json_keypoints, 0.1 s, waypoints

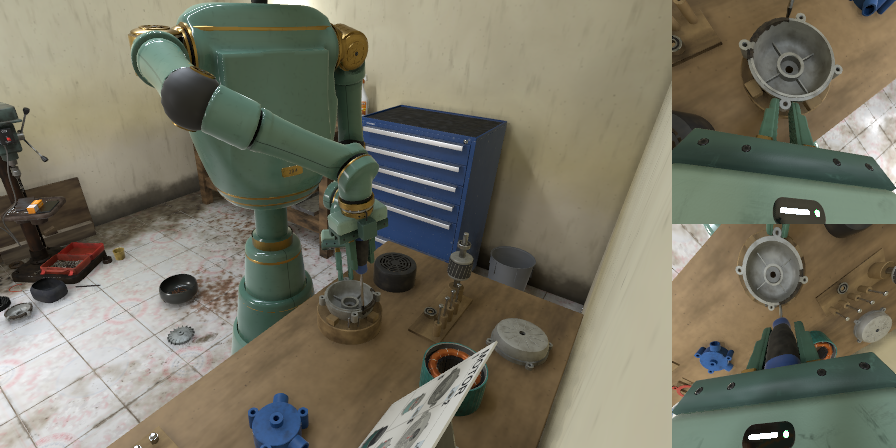R 439 -7 224, 2 13 -99, 13 98 13, 30. L 312 50 85, 57 -30 -77, -47 -88 0, 15. Base. Camera 971 -457 676, -72 52 -47, 58 82 1
{"right": {"points": [436.9, -23.0, 342.7, 436.1, -31.4, 220.4, 442.5, 17.4, 227.1]}, "left": {"points": [244.0, 85.8, 176.8, 303.8, 34.0, 84.9, 320.3, 65.0, 84.9]}, "base": [0.0, 0.0, 0.000]}

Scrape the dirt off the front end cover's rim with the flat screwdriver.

{"right": {"points": [441.2, -15.0, 337.0, 441.4, -18.0, 215.4, 440.9, 20.5, 220.7]}, "left": {"points": [244.1, 86.0, 176.1, 307.3, 40.6, 84.1, 316.9, 58.7, 84.1]}}
